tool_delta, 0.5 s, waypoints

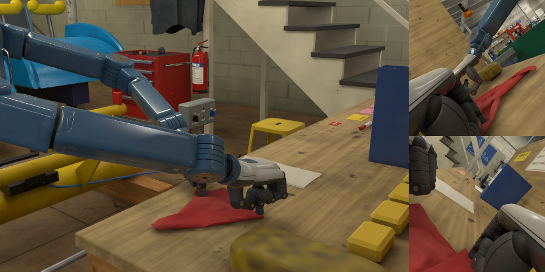R 134 468 960, 25 94 24, 69 -35 63, 0, tips 30 63 114, 24 68 177, 9 62 105, -14 57 94, -31 55 84. L -3 467 1073, 29 80 -52, -40 60 70, 0, tips 30 -63 114, 26 -59 173, 8 -61 106, -14 -57 94, -31 -55 85. Camera 1345, 0 28 96, 100 1 0

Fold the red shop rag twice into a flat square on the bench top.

R472498501500500500500t500500500i500500500m500500500r500500500l501500500 L499504504499500500500t501500500i501505497m500500500r500501501l500500500
